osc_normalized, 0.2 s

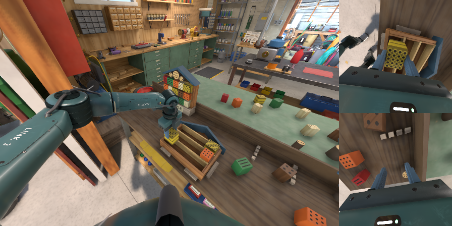R 289 -628 129, 1 1 -100, 73 -69 0, 50. L 514 -8 122, 4 -4 -100, 71 -70 6, 47. Base. Head 0 40. Camera 114 0 587, 77 0 -64, 0 -100 0

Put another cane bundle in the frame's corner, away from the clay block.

[-0.103, -0.238, -0.016, 0.000, 0.000, 0.000, 0.09, 0.000, 0.000, 0.000, 0.000, 0.000, 0.000, 0.32, 0.000, 0.000, 0.000, 0.000, 0.000]
